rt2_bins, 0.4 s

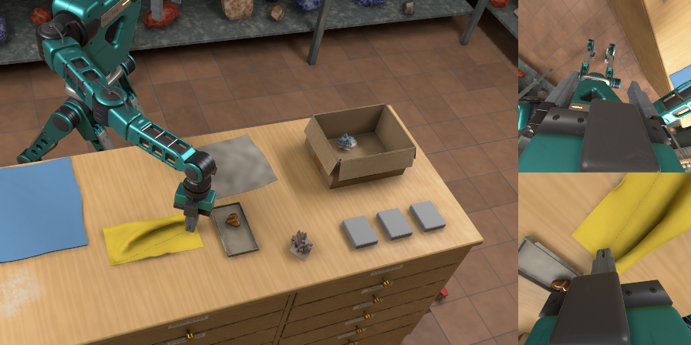R 614 -443 15, 1 -11 -99, -97 -22 1, 2. L 282 -20 317, 0 0 -100, 0 -100 0, 94. Camera 1009 -1305 1319, -18 64 -74, 90 42 14

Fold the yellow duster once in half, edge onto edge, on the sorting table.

0 129 126 137 134 116 121 252 128 128 128 128 128 128 0
